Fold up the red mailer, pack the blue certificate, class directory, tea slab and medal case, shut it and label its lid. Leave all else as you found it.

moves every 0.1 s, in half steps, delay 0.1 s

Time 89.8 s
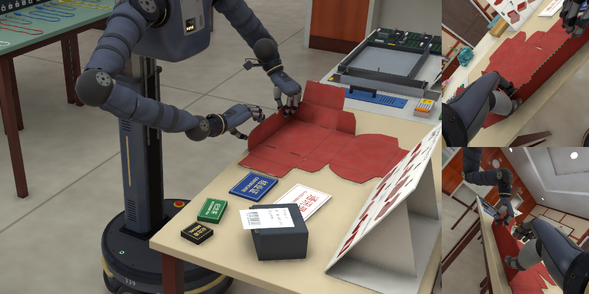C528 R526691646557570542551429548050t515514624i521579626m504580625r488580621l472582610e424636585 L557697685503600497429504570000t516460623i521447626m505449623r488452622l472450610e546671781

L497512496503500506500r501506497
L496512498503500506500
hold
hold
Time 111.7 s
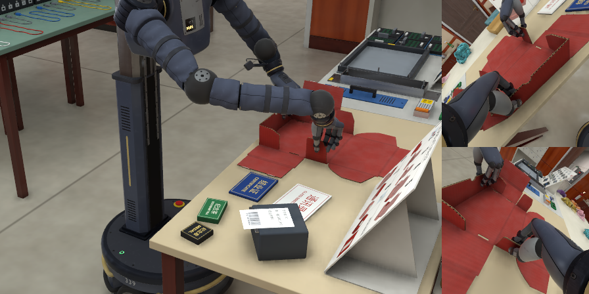C528 R575695623495599511552493585000t515537624i522550626m504552624r487550623l472549609e490641604 L556697684501600499428501570000t515461624i521449626m504451623r488454621l472451610e546671780

R500500500499500497500t504535482i496478489m500493497
R494496503490502488500r501493497
R485492508483502480500t504534483
R481490510480502474500r501492496
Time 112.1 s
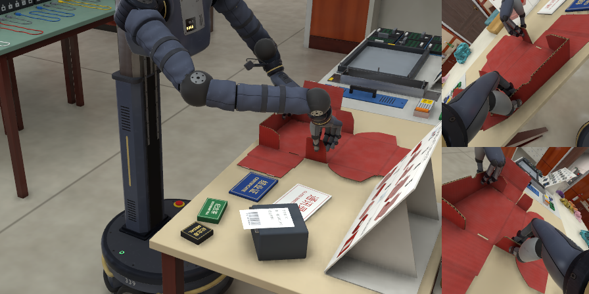C528 R574694624501600506552494585000t515538624i522550626m504551624r487550623l472549609e488642602 L556697684500600499429501570000t515461624i521449626m504451623r488454621l472451610e546671779

R481492510479502471500
R480494512481502472500e443502467
R482496513480502474500 Lm500503499r501502499
R482498513480500474500
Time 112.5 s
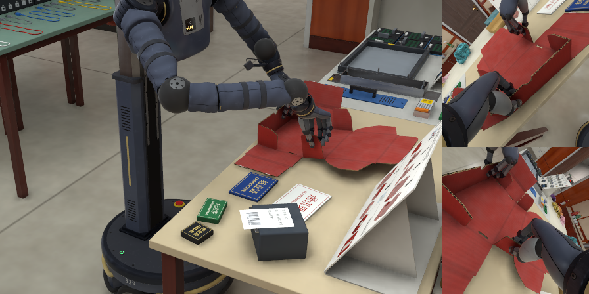C528 R570692626524596489553497585000t515538624i522550626m503551624r486549622l472549609e472644593 L556697684500600499429501570000t515462624i521449625m504451623r488454621l472451610e546672779

R481500515481500472500
R481502515479500471500
R481502515478500473500
R481504515480500474500
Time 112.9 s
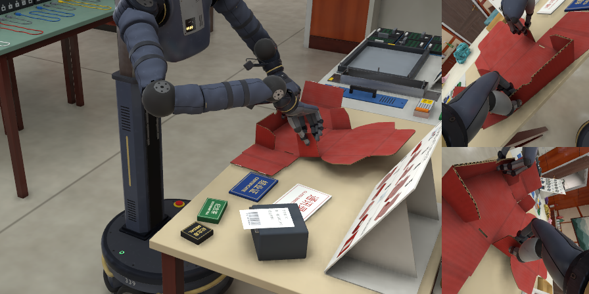C528 R567691628541588476552499585000t516538624i522550626m503551624r487548622l472549609e464645591 L555697685500600500429501570000t515462624i521450625m504451623r488453622l472451610e546672779

R481506515481500472500 Lt501470485i498525486r500501499
R481508515479498471500
R481510515478498473500t503534482i496477488r502494497
R481510515478498473500
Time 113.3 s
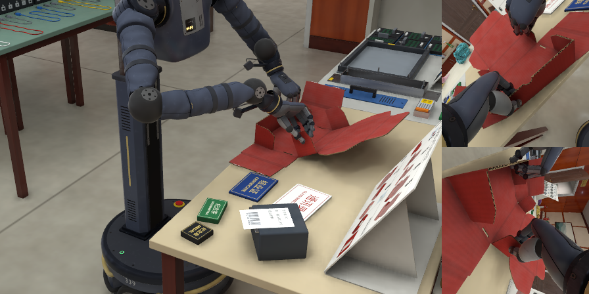C528 R564691630558573463552502585000t516538624i522550626m503551624r487548622l472549609e455649591 L555697685500600500429501570000t515462624i521450625m504451623r488453621l472451610e546672779

R484512514480500474500
R489512508489500483500
hold
hold
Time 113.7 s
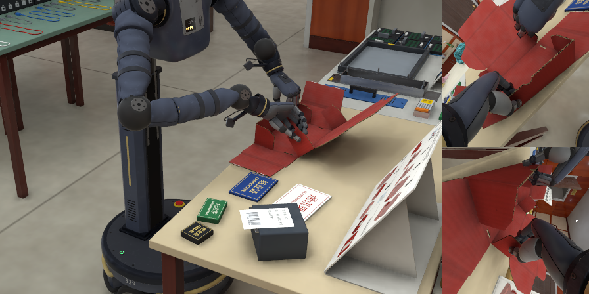C528 R561692632568558456552503585000t515538624i521550625m503550624r487548622l472549609e447657595 L555697685500600500429501570000t515462624i521450625m504451623r488453621l472451610e546672779

R503508499499500502500
hold
R500508500t502531485i497480490
R494512506503506504500t501526489i498483492m501496498
R488516510503512506500t501522491i498485493m501497498r501495497
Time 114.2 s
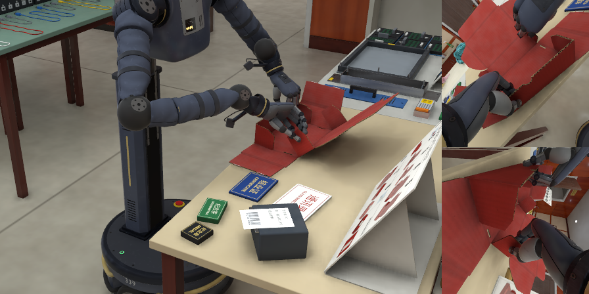C528 R561692632568558456553503585000t515538624i522550626m503550624r487548622l472549609e447657595 L555697685500600500429501570000t515462624i521450625m504451623r488453621l472451610e546672779

R485520512504508509500t501520492i498486494m501498499
R481522510504502509500t502519493i500488495m500499499
R482524509504498509500t504517494i501489496
R483526507504498509500t506516495m500499500r502495498
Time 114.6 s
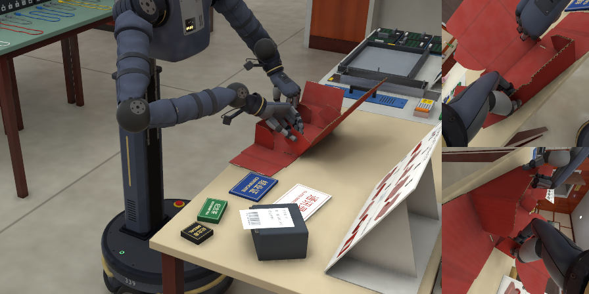C528 R558693634564562455555503583000t510537624i521550625m504550624r487549621l472549609e446659596 L555697685500600500429501570000t515462624i521450625m504451623r488453621l472451610e546672779

R485530503506498510500m500500501r502496498
R487532502506498510500t508516495r501497499
R494526499i499490496m500499499r500498499
Rt507516495r500499499
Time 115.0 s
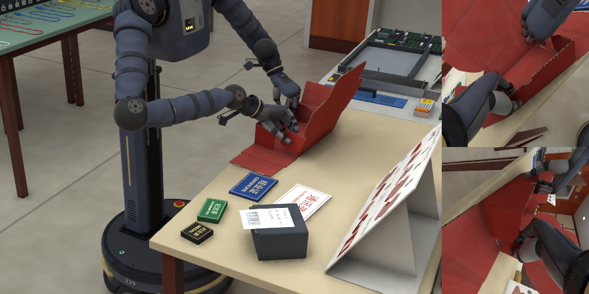C528 R554696636563566458553503584000t512536624i521549625m504550624r487547621l472549609e444658596 L555697685501600500429501570000t515462624i521450625m504451623r488453621l472451610e546672779

Rr501498499
Rt506515495r501499499
Rt506515495m500501500
R502514496t506516495
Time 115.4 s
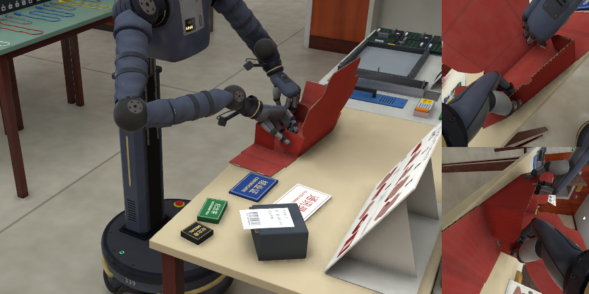C528 R554697636563566458553503584000t513536625i522549625m504550623r488548621l472549609e444658596 L555697685501600500429501570000t515462624i521450625m504451623r488453621l472451610e546672779

R498518499500506504500m500499500r499500500
R493520501501512503500
R491522500501510503500
R492520498
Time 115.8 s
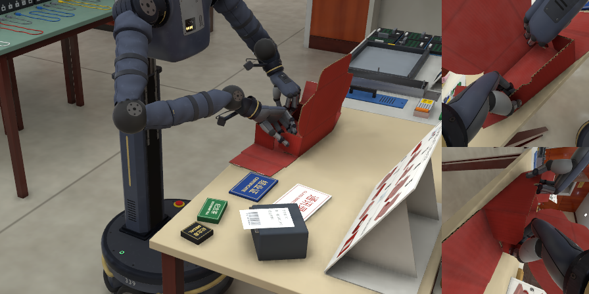C528 R553698636561566455557503582000t514536625i522549625m504550624r487549621l472549609e443661597 L555697685500600500429501570000t515462624i521450625m504451623r488453621l472451610e546672779

R495518497t506516495i498489496r501498499
hold
hold
hold
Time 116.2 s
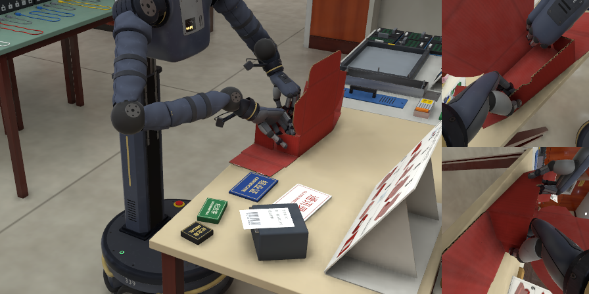C528 R552699636560566455558503581000t514536625i523548625m504550624r487549621l472549609e442662598 L555697685500600500429501570000t515462624i521450625m504451623r488453621l472451610e546672779

hold
L502506501t501484494i499513494m500502499r500501500
L502502501t500501500i500501500m500501500r500501500
Lt500502500i500499500m500499500r500499500l500498500
Rt506517494i497491496r501499500 L502494501t500502500i500497500m500497500r500496500l500497500
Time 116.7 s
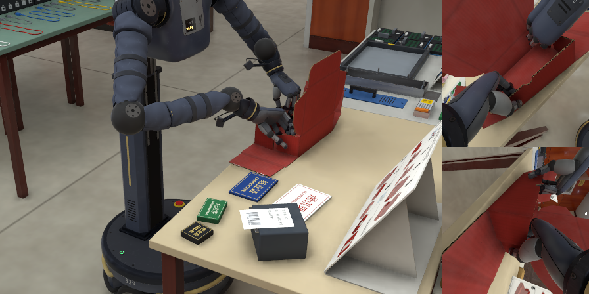C528 R552699636560566455558503581000t514535625i523548625m504550624r488549621l472549609e442662598 L555697685500600500429500570000t515464624i521449626m504450624r488453622l472451610e546672779

L503456504498502499500t500502500i500493501m500495500r500495500l499496500
L506418510495508497500t500507500i500489500m500490501r500486501l500489500e531472501
Rt507518494i499493497r500499499 L508424523489518494500t500517500i500485501m500487501r500477501l500478500
L512448533483526493500t500519500i500485499m500484501r500476500l500479500
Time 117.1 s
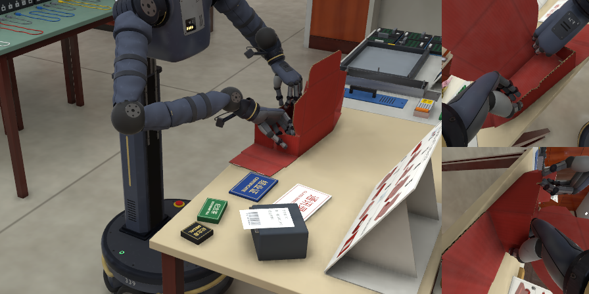C528 R552699636560566455558503581000t514535625i521548625m504550624r488549621l472549609e442662598 L556685686502600497432504573013t515469624i521440626m504443624r488442622l472443610e549669779

L513466541481530492500t500511500i500486499m500485501r500485499l500487500
L513474541481530490500m500488501l501491499
L513476539481530490500
L513478539480532491500
